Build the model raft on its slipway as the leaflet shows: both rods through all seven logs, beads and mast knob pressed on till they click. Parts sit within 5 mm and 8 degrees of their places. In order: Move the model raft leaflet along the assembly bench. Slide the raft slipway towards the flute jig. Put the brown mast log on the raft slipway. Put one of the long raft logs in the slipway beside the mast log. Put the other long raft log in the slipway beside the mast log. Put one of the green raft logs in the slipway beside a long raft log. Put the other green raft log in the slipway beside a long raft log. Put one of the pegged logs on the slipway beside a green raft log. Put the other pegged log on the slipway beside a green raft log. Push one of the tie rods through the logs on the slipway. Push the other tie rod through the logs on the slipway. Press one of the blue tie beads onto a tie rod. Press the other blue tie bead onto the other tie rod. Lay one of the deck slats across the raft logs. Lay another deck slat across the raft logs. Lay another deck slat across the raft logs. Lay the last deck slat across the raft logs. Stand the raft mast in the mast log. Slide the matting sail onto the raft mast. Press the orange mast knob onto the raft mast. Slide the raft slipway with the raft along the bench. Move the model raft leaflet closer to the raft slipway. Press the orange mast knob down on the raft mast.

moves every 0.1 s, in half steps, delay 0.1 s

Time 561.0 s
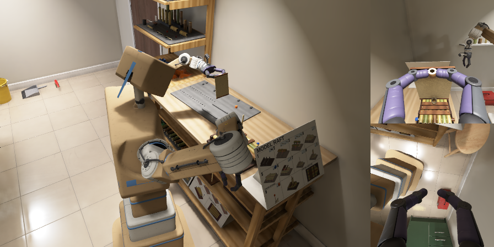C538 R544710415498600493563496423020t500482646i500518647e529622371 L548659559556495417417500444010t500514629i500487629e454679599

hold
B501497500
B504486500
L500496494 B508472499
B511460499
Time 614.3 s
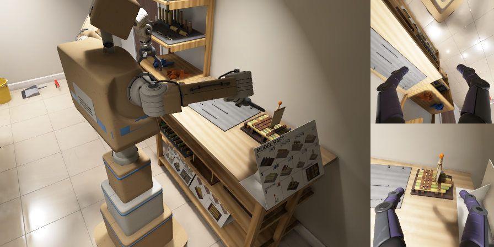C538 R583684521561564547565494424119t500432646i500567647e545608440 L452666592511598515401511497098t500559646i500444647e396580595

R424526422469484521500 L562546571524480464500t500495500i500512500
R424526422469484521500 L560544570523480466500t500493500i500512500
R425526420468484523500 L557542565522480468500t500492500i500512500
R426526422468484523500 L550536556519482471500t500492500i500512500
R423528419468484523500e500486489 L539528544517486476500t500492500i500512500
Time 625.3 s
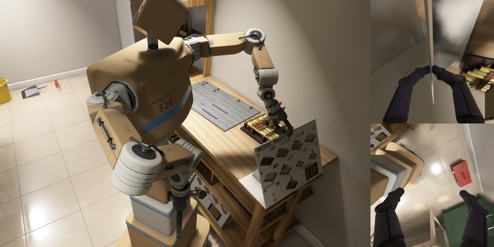C538 R494707376496600495502495400119t500432646i500567647e472607344 L619692477554582479454549574000t500505646i500492646e577604538

L498458500
L496448500
L496446502
L498444500
L498446502502500500500
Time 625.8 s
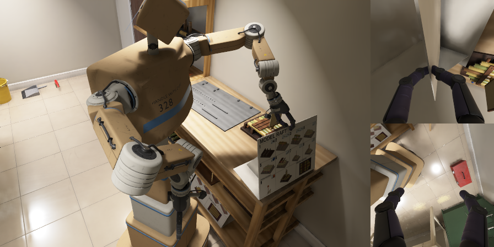C538 R494707376496600495502495400119t500432646i500567647e472607344 L619681477553582479454549574000t500503645i500494645e575596540

L498444500
L498450500t500473482
L496458500e492474497
L496474502i500540469
hold
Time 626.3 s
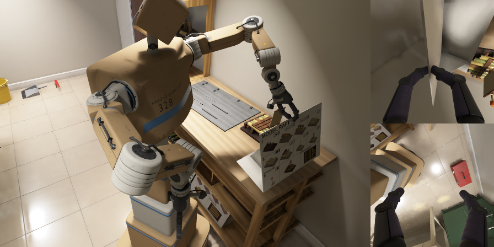C538 R494707376496600495502495400119t500432646i500567647e472607344 L619670477553582480454548574000t500503645i500492646e574590540

hold
hold
hold
L493496505500508498500
L489496509498514498500
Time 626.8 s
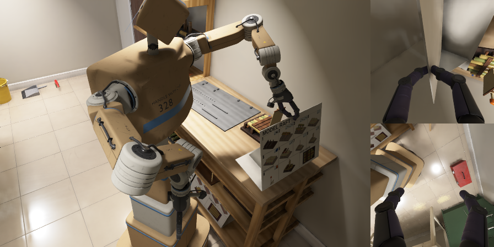C538 R494707376496600495502495400119t500432646i500567647e472607344 L619669477553582480454548575000t500503645i500491647e573590541

L486496515498522500500
L484496518500528500500
L484496520500530500500
L484496520500532500500t500474482i500542467
L484496520498532500500
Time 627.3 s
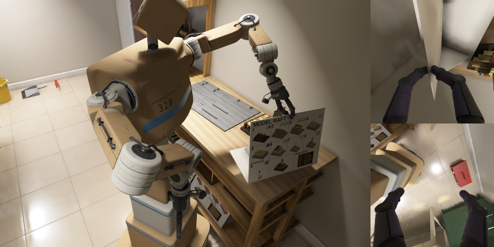C538 R494707376496600495502495400119t500432646i500567647e472607344 L616669481548582469470548582000t500503645i500491647e571592552

L484496520498532500500
L482496518500532500500
L482494518500532502500
L482494518500532502500
L484496520500530500500e485506529
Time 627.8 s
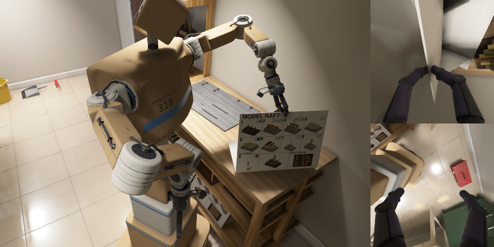C538 R494707376496600495502495400119t500432646i500567647e472607344 L612668486535582455498549587000t500504645i500491647e566597568

L484498520500532500500e488504521
L484496518498532500500
L484496518498532500500
L484496518500532500500
L482496518500532500500e498512504
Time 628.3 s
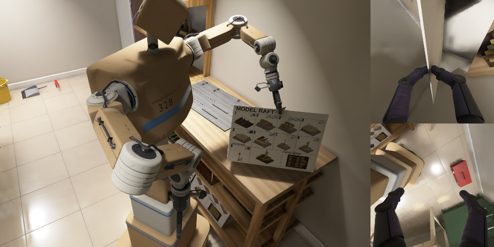C538 R494707376496600495502495400119t500432646i500567647e472607344 L608669491522582447522549584000t500504645i500491647e563598573

L482496516500532500500
L484496518500532500500
L484494516500530500500t500474483i500543466
L482496518500530500500
L482496518500532500500
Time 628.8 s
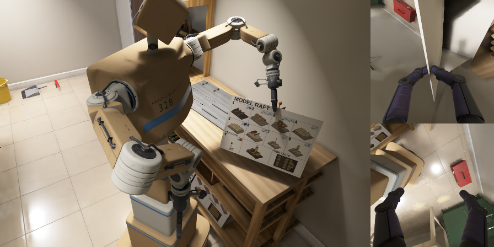C538 R494707376496600495502495400119t500432646i500567647e472607344 L604669496504582443548549573000t500504645i500491647e561600576

L484496516500532500500
L484496516502530500500
L484496514502530500500
L484496514500528502500
L487496511500522502500
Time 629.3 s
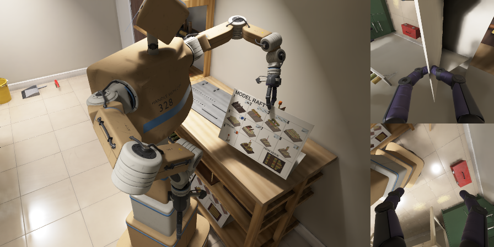C538 R494707376496600495502495400119t500432646i500567647e472607344 L600669500490582444565548558000t500504645i500491647e563599574

L489494507500514500500
L492496503500508500500
hold
hold
L498494500
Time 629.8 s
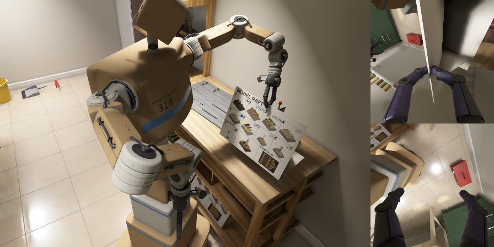C538 R494707376496600495502495400119t500432646i500567647e472607344 L599669502482582445572549550000t500504645i500491647e564598572

hold
L496498498
L495518493
L495540489t500475484i500543465
L495550487
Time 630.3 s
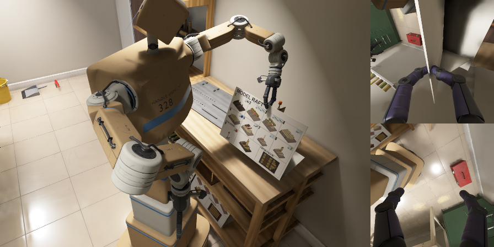C538 R494707376496600495502495400119t500432646i500567647e472607344 L599671502482582445572549550000t500504645i500491647e564598571

L497546488
L497536492
L494524497
L494518499
L498516500
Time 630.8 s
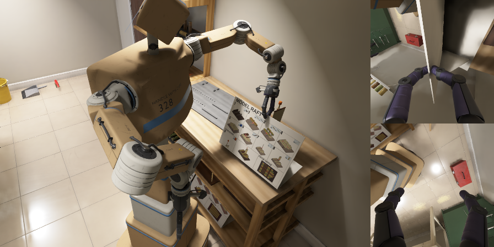C538 R494707376496600495502495400119t500432646i500567647e472607344 L598683499482582445572549550000t500504645i500491646e567604569

L502516504
L505514509
L509510513
L512508515
L512508517e507512491
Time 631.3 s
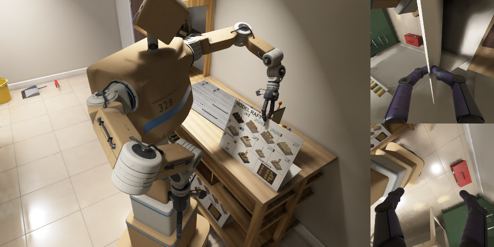C538 R494707376496600495502495400119t500432646i500567647e472607344 L600688501482582445572549550000t500504645i500491646e568606568

L512508519e505516488
L512510519
L514508518502500498500t500475485i500543464
L514508518
L512508515
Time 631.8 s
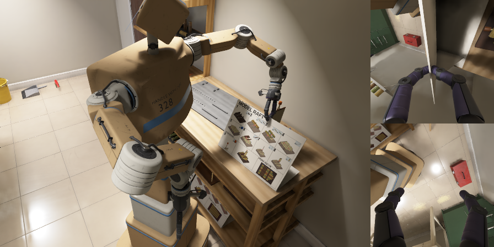C538 R494707376496600495502495400119t500432646i500567647e472607344 L605691506482582446572549550000t500504645i500492646e569608566

L514508516
L512506515
L507502511
hold
Lt500473483
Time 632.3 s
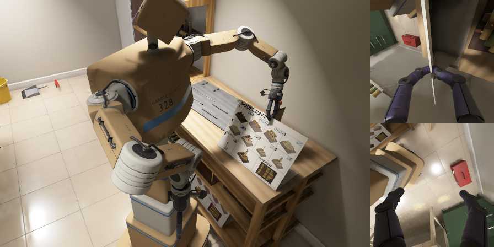C538 R494707376496600495502495400119t500432646i500567647e472607344 L609694510482582446572549550000t500505646i500492646e570610564

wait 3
L496496498
hold
L496496498
hold
hold
L500496496
L505496492
L507496491
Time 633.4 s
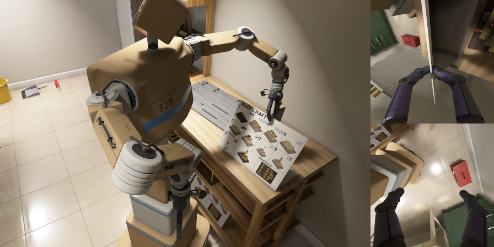C538 R494707376496600495502495400119t500432646i500567647e472607344 L610694509482582446572548550000t500505646i500492646e571610562

L505496490
L503496494
hold
hold
Lt500479488i500534476
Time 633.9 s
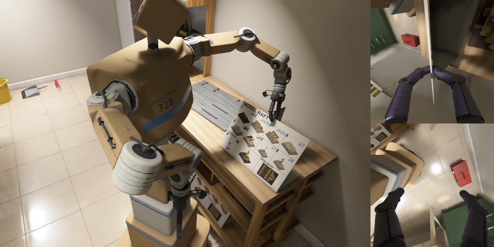C538 R494707376496600495502495400119t500432646i500567647e472607344 L611694508482582446572548550000t500505646i500492646e571610560

Lt500493497i500513494
Lt500501500i500499500
Lt500503500i500497500
Lt500505500i500496500
Lt500519499i500483500
Lt500527499i500475500
Lt500520499i500482500
Lt500510500
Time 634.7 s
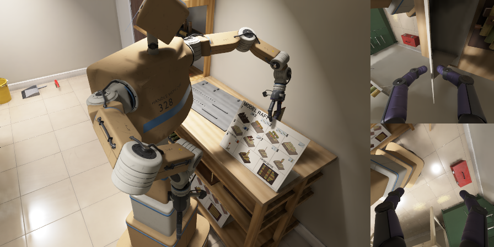C538 R494707376496600495502495400119t500432646i500567647e472607344 L611694508482582446572548550038t500528646i500473647e571610560

hold
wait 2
L498494502
L503476506
L513458511500498500500
L518448520502494498500
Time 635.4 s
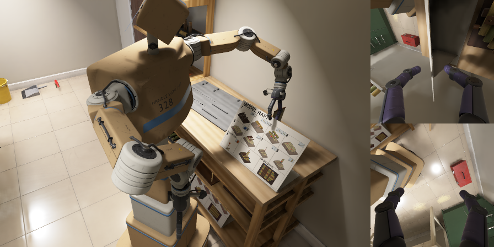C538 R494707376496600495502495400119t500432646i500567647e472607344 L613689509483582446572548550048t500533646i500468646e571608560

L517448526504490496500
L510456533507480493500
L504470539511470489500
L498482540514464485500
L498486540514460485500
